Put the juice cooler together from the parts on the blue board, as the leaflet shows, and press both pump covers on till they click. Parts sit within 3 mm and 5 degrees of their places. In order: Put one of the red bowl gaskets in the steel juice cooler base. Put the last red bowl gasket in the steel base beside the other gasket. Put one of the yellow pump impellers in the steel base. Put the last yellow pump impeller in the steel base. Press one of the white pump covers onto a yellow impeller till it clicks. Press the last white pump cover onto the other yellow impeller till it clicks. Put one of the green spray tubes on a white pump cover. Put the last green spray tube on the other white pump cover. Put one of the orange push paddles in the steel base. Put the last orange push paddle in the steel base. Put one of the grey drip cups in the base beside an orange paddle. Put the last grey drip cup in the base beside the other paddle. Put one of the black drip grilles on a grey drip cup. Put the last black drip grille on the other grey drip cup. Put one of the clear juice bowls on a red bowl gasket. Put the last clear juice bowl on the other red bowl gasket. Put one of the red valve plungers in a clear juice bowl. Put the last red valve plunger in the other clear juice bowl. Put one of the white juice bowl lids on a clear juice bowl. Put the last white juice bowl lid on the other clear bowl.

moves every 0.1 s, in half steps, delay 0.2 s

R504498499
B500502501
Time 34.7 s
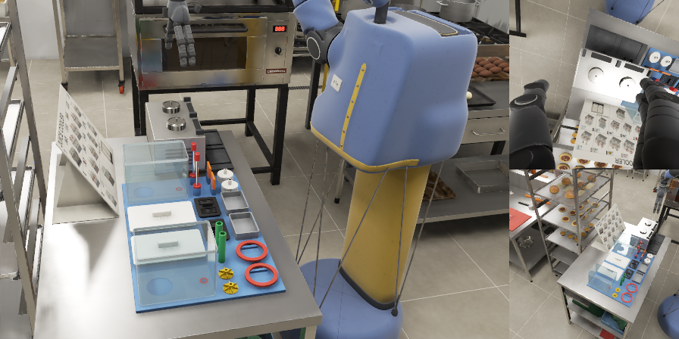C531 R445659711501600500547500412152t500408677i515590678m485590678e508546801

B501507503
B502514507
B504521511
B505528514
R503496497 B505534517
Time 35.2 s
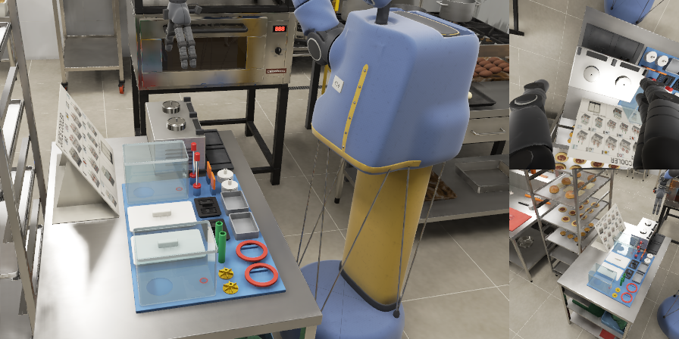C531 R447660702501600500549500413152t500408677i515590678m485590678e508546792

R503496500 B506541520
B507547524
B508552526
B508557528
B509562531
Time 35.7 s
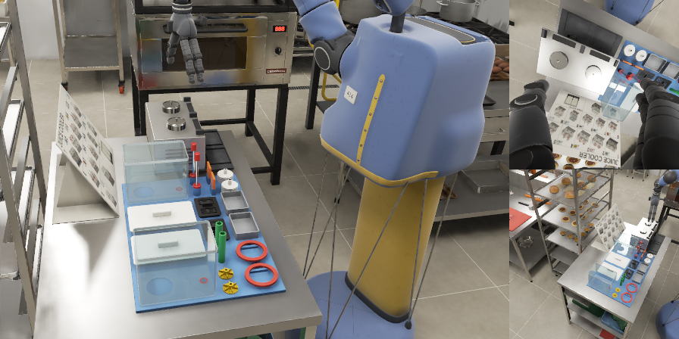C531 R455659666501600500556500417152t500408677i515590678m485590678e509546761

B509565533
B510567534
B510569535
B510572536
B510571536
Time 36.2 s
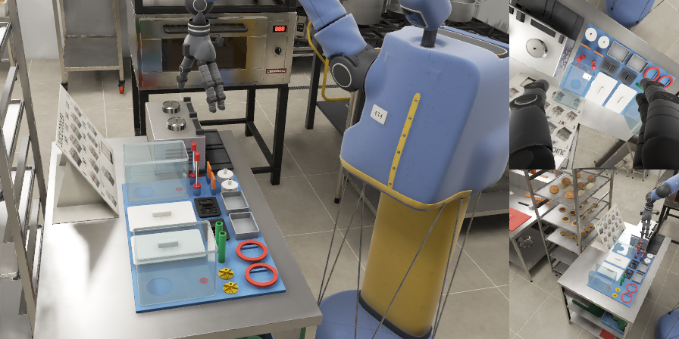C531 R474659612501600500566500425152t500408677i515590678m485590678e516546714

B510571536
B510571535
B510570535
B509568534
B509565532
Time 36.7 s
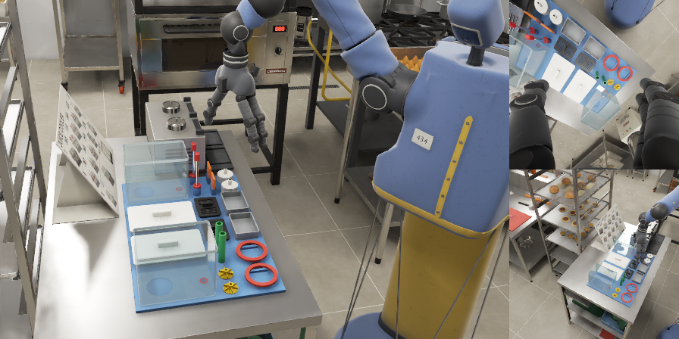C531 R502659557501600501575500434152t500408677i515590678m485590678e530546664

B509561530
B508556528
B507552526
B507547524
B506541521
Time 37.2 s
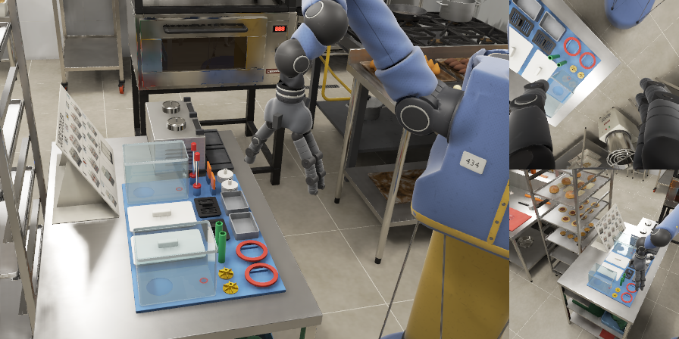C531 R531659515500600501582500443152t500408677i515590678m485590678e546546624

B505534517
B505528514
B504521511
B502514507
B501507503
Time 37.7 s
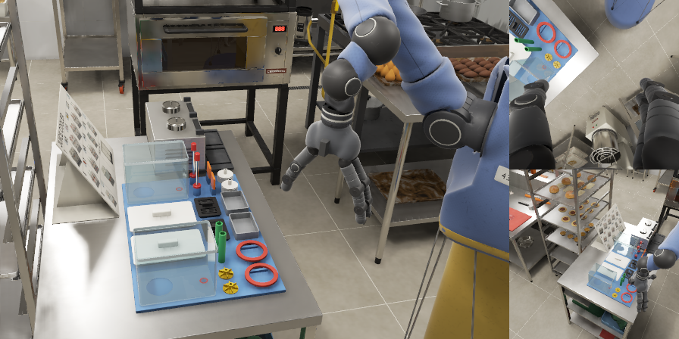C531 R549659493500600501586500448152t500408677i515590678m485590678e557546603

hold
hold
hold
hold
R507476499e489510503
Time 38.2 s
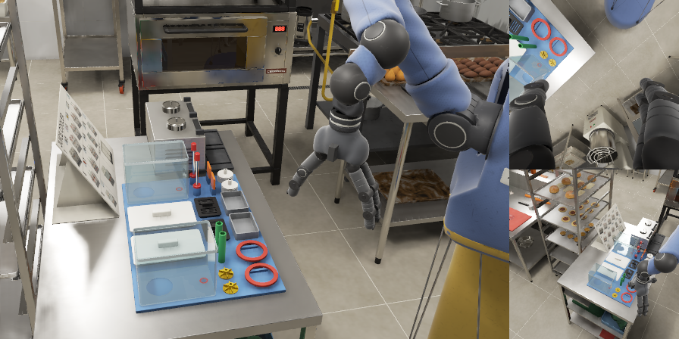C531 R550659491501600500586500449152t500408677i515590678m485590678e559546600

R501456504t500503500i500497500m500497500e483516511
R489452525t500507503i500495502m500495502e490512530
R476462547t500503500i500498500m500498500
R464488569t500509499i500491499m500491499
R456516580t500502500i500498500m500498500
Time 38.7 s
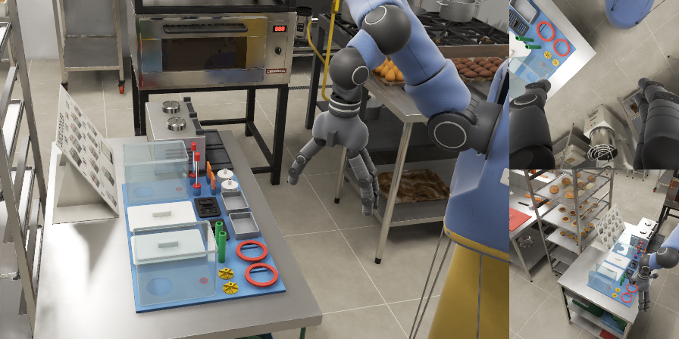C531 R548651496501600500586500449151t500413678i515587679m485587679e557548607

R456546580t500512503i500491502m500491502
R460568570t500503499i500496499m500496499
R466582562t500507498i500491499m500491499
R471586556500498500500t500504497i500493498m500493498
R474586556t500507499i500490499m500490499e471548542
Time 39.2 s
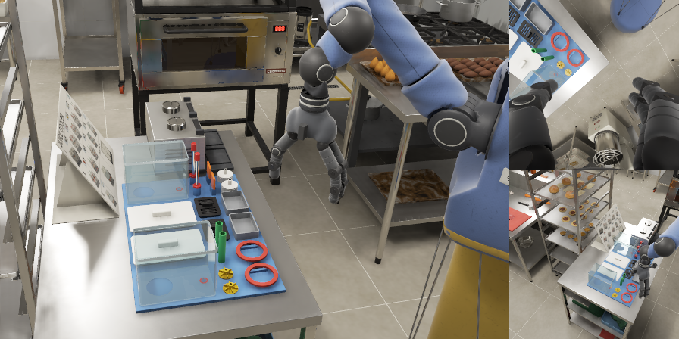C531 R536665516501600500586499449130t500423678i515575679m485575679e550559625

R471586556t500507500i500489500m500489500e486530537
R470582558t500507500i500495500m500495500e483538537
R467580561t500507500i500495500m500495500
R463580562t500507500i500496500m500496500
R463578562t500503501i500493500m500493500
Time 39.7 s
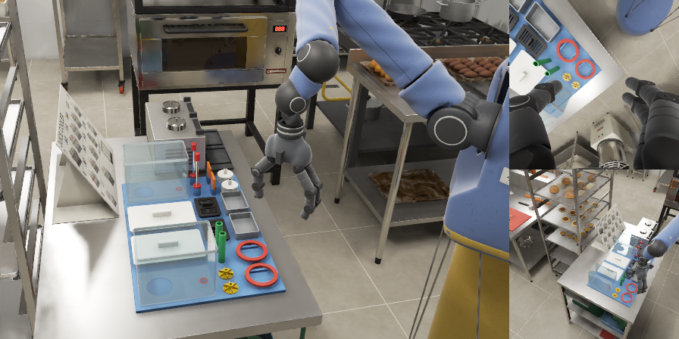C531 R527689531502600500586498449107t500434677i515563678m485563678e544572637

R464578561t500499500i500498500m500498500
R466580556t500502500
R469586551t500509500i500493500m500493500
R473590544t500502500i500501500m500501500
R481590530i500502500m500502500
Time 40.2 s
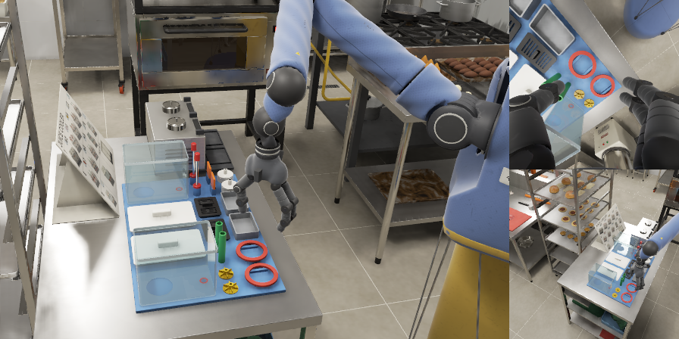C531 R517712547502600499586498450096t500440677i515558678m485558678e538589649

R490586518
R497566508
R501544504
R504518501
hold
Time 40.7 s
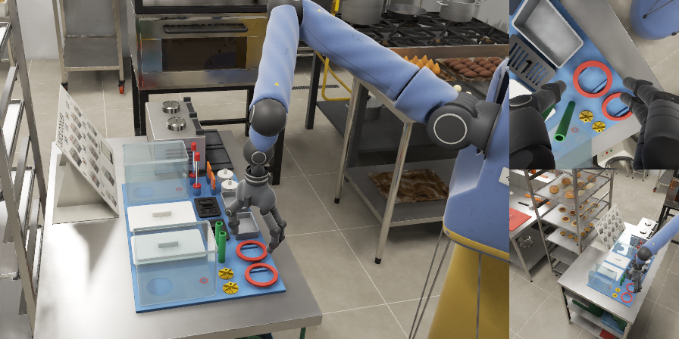C531 R514733552502600500586498449098t500439677i515559678m485559678e532602650

R503496500
hold
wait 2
R503496500
R506494500
hold
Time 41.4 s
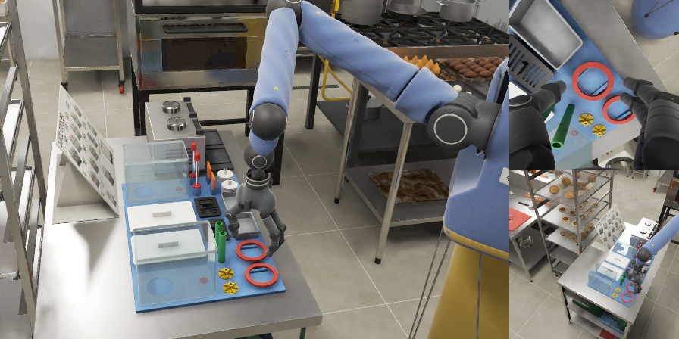C531 R514733552501600500586499449098t500439677i515559678m485559678e532602650

hold
hold
R497512500
R496526501500498503500
R499532501
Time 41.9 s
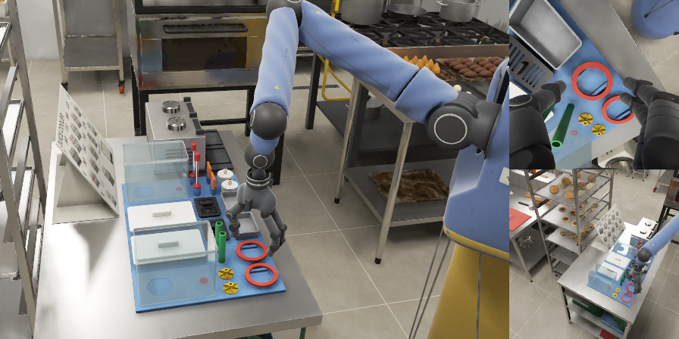C531 R514733552501600499586499449098t500439677i515559678m485559678e531603650

R500526500e492518497
R503514500
hold
hold
Rt500505500i500496500m500496500
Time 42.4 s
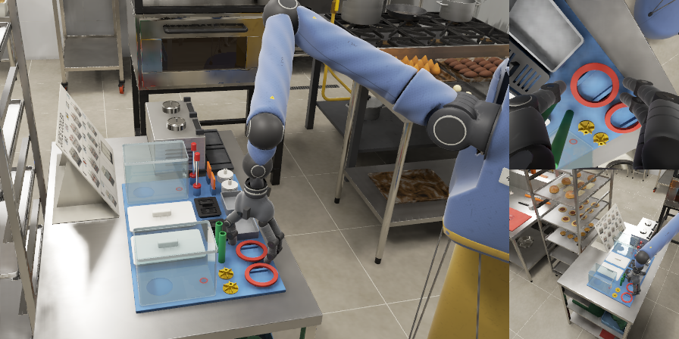C531 R513740552500600500587500450098t500439677i515559678m485559678e530606649

Rt500512500i500488500m500488500
Ri500488500m500488500
Rt500507499i500495500m500495500
Rt500500499i500499500m500499500
Rt500503500i500497500m500497500
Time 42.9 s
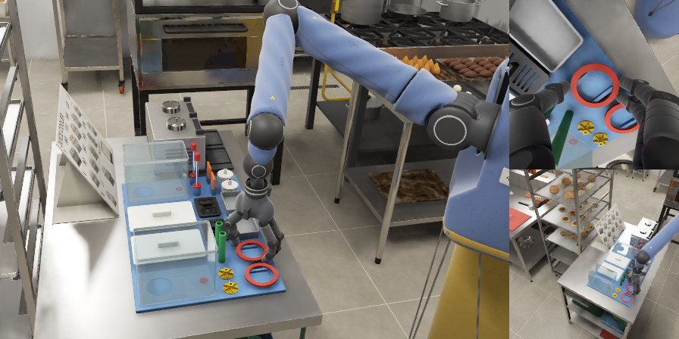C531 R513740552500600500587500450082t500447677i515551678m485551678e530606649

Rt500506500i500495500m500495500
Rt500508500i500494500m500494500
Rt500509499i500493499m500493499
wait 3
R503494500
R503486500e499494501
R503474500e499482501
R503462500e499470501
R503454500e500464503
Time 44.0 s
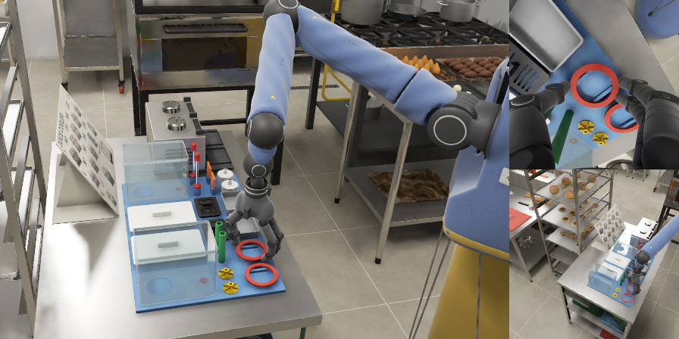C531 R513738552500600500587500450080t500447677i515550678m485550678e530603649

R503446500e501460504
R504452501e500462503
R503458500e499464501
R503458500e499466501
R503458500e499466501
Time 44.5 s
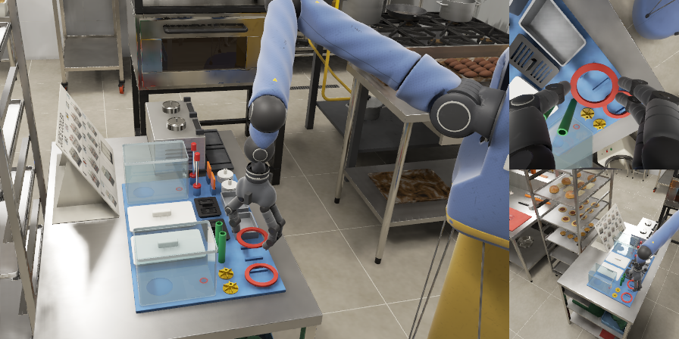C531 R513727552500600500587500450080t500447677i515550678m485550678e530592649

R503458500e499466501
R503460500e499468501
R503460500e499468501
R503462500e497470503
R503458500e497466503
